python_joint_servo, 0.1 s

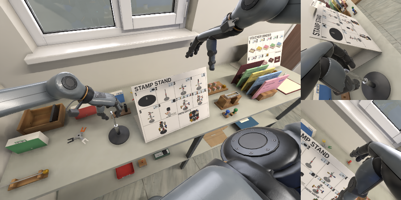R joints 47 147 -58 115 -39 44 162, 421 -435 378, 0 0 -100, 100 0 0, 96, tips 17 -13 122, 29 106 124, 6 107 125, -18 107 121. L joints 92 48 -99 89 -47 41 125, 497 -58 178, -1 1 -100, 4 100 1, 27, tips 17 -25 123, 25 -68 124, 6 -68 125, -13 -40 66. Torso joints 614. Base. Camera 120 -39 620, 61 -35 -72, -49 -87 0
right.servo_j([0.818, 2.560, -1.007, 2.012, -0.686, 0.767, 2.820])
right.gripper.move(0.096)
right.move_thumb(0.017, -0.013, 0.122)
right.move_index(0.029, 0.106, 0.124)
right.move_middle(0.006, 0.107, 0.125)
right.move_ring(-0.018, 0.107, 0.121)
left.servo_j([1.606, 0.829, -1.728, 1.561, -0.813, 0.724, 2.180])
left.gripper.move(0.027)
left.move_thumb(0.017, -0.025, 0.123)
left.move_index(0.025, -0.068, 0.124)
left.move_middle(0.006, -0.068, 0.125)
left.move_ring(-0.013, -0.040, 0.066)
torso.move(0.614)
base.move(0.000, 0.000, 0.000)

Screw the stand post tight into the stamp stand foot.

right.servo_j([0.817, 2.560, -1.001, 2.008, -0.684, 0.773, 2.822])
left.servo_j([1.740, 0.872, -1.865, 1.685, -0.900, 0.506, 2.531])
left.move_index(0.026, -0.068, 0.124)
left.move_middle(0.006, -0.069, 0.125)
torso.move(0.612)
